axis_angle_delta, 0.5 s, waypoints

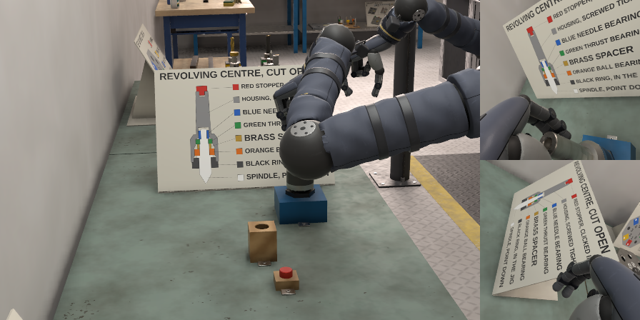R 481 -219 218, -1 0 -100, 99 11 -1, 47, tips 15 16 124, 24 78 126, 6 78 125, -10 40 66, -21 39 59. L 512 60 188, 1 0 -100, -95 30 -1, 20, tips 15 -28 124, 24 -63 126, 5 -63 125, -10 -43 56, -22 -42 51. Base. Camera -118 1423 609, 47 -83 -31, -87 -49 -3

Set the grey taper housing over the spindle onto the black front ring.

right position: -0.1 0.0 0.0; gripper: 4.7; thumb: 0.0 0.0 0.0; index: 0.0 0.0 0.0; middle: 0.0 0.0 0.0; ring: 0.0 0.0 0.0; little: 0.0 0.0 0.0
left position: -0.1 0.0 0.2; rotation: 0.01 0.01 -1.00 28.8; gripper: 0.5; thumb: 0.4 -2.1 -0.6; index: -0.3 1.5 -0.6; middle: 0.1 1.0 -0.4; ring: 0.0 0.0 0.0; little: 0.1 0.0 0.1
base: 0.0 0.0 0.0
